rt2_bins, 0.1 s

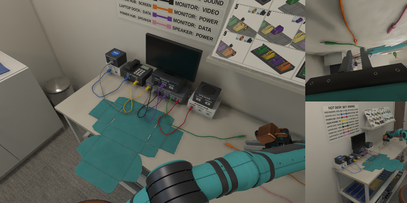R 792 -297 883, -11 77 -63, -99 -15 0, 23. Camera 226 -213 1555, 53 43 -73, 66 -76 3

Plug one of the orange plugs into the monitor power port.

0 127 132 126 128 128 128 202
